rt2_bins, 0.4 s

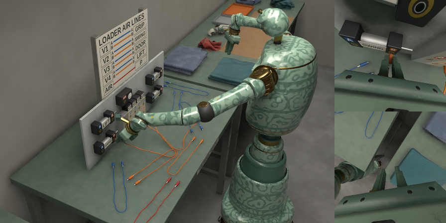R 399 -337 225, 15 15 -98, 71 -71 0, 26. L 628 598 97, 64 -1 -77, -1 -100 1, 10. Base. Camera -200 1751 1234, 36 -74 -57, -89 -45 1

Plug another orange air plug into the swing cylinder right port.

0 128 128 128 128 128 128 196 135 128 128 128 128 128 240 128 128 128
